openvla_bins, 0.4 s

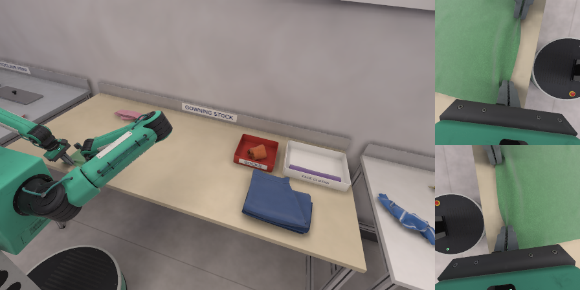R -628 131 1188, -30 55 78, 30 -72 63, 3. L -779 94 1219, 28 69 67, -31 73 -62, 2. Base. Camera 901, 7 -78 -62

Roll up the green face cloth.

128 127 127 124 127 129 4 128 126 127 124 127 129 6 128 128 128
